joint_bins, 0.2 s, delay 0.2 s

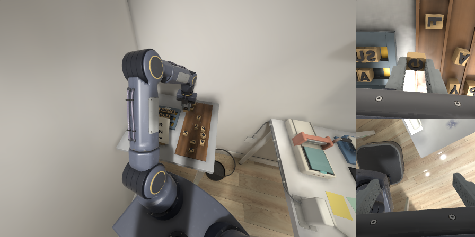R joints 33 -6 16 69 -19 110 -25, 296 -420 1234, 0 0 -100, 0 -100 0, 110. L joints 9 35 -4 87 -21 56 16, 510 331 880, 0 0 -100, 30 -95 0, 27. Torso joints 477. Base. Head 36 52. Camera 33 44 1484, 50 36 -79, 59 -81 0

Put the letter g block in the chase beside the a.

128 128 128 128 128 128 128 255 125 125 120 132 132 125 153 51 128 128 128 128 128 128
